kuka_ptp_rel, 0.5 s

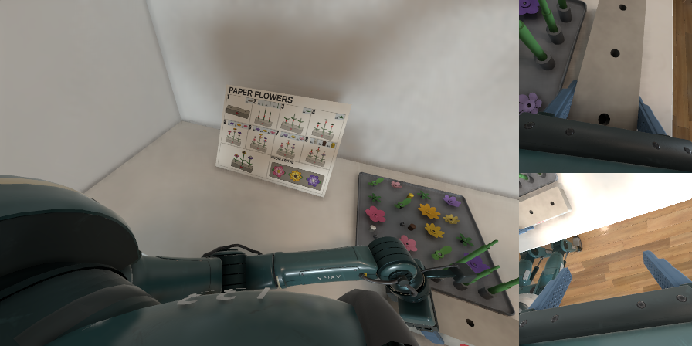R joints 121 1 82 107 58 87 70, 230 -541 1149, 0 0 -100, 0 -100 0, 110. L joints 29 -10 -61 83 -144 65 -21, 350 -245 847, 6 -67 -74, -100 -9 0, 76. Torso joints 424. Base. Head 26 44. Camera 103 36 1356, 65 31 -70, 44 -90 0

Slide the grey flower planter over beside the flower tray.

R: PTP_REL {A1 -0.02, A2 -0.11, A3 0.00, A4 0.10, A5 0.01, A6 -0.02, A7 0.01}
L: PTP_REL {A1 4.78, A2 -2.67, A3 -4.30, A4 -6.15, A5 2.17, A6 -4.30, A7 2.76}
L: GRIP(100.0)
